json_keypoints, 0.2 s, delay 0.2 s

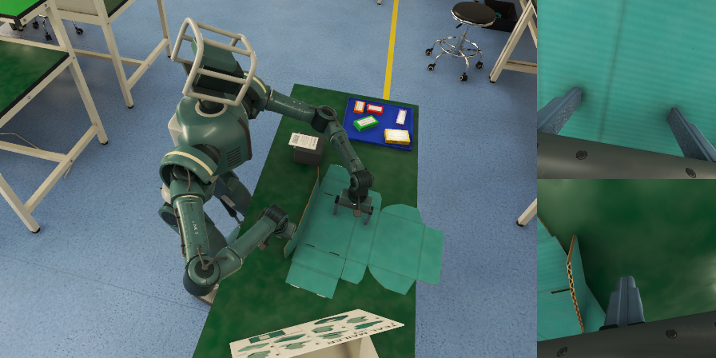R 329 -138 46, 0 32 -95, -100 0 0, 0. L 545 58 15, 0 0 -100, -100 2 0, 109. Base. Camera 529 -868 1215, -21 62 -76, 93 35 3
{"right": {"points": [328.7, -176.5, 159.3, 338.9, -137.8, 45.8, 318.9, -137.8, 45.7]}, "left": {"points": [544.5, 58.2, 134.8, 480.4, 59.1, 14.8, 608.9, 56.9, 14.9]}, "base": [0.0, 0.0, 0.000]}

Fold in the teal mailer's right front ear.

{"right": {"points": [378.0, -224.3, 163.1, 387.4, -182.8, 50.5, 367.4, -182.9, 50.5]}, "left": {"points": [542.0, 58.5, 122.0, 477.1, 60.0, 1.9, 607.0, 57.1, 2.0]}, "base": [-0.1, 0.1, 0.000]}
